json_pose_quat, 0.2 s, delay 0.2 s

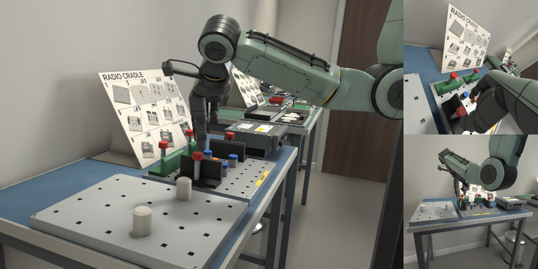R 397 -300 955, -3 -2 -100, -35 -94 3, 31, tips 19 22 150, 21 91 152, 7 53 102, -13 48 80. Base. Camera 737 384 1157, -44 -87 -24, -90 44 5
{"arm": {"position": [0.397, -0.300, 0.955], "rotation": [0.015, 0.984, -0.176, -0.011], "gripper": 0.031, "thumb": [0.019, 0.022, 0.150], "index": [0.021, 0.091, 0.152], "middle": [0.007, 0.053, 0.102], "ring": [-0.013, 0.048, 0.080]}, "base": [0.000, 0.000, 0.000]}

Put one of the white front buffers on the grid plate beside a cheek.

{"arm": {"gripper": 0.115, "thumb": [0.019, -0.013, 0.148], "index": [0.031, 0.126, 0.149], "middle": [0.008, 0.120, 0.150]}}
